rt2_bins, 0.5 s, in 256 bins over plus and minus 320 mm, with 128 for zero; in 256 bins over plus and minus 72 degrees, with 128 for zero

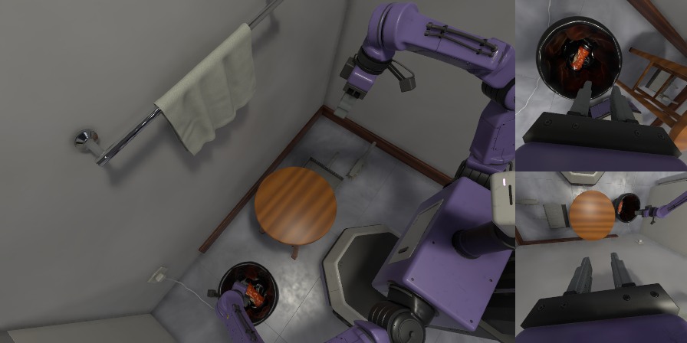R 463 -72 1054, 10 26 -96, -20 95 24, 36. L 450 435 426, 9 -27 -96, 26 -92 28, 36. Camera 330 378 1642, 30 -28 -91, -78 -63 -6

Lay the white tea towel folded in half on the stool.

0 152 122 110 160 97 147 157 144 122 186 83 143 162 158
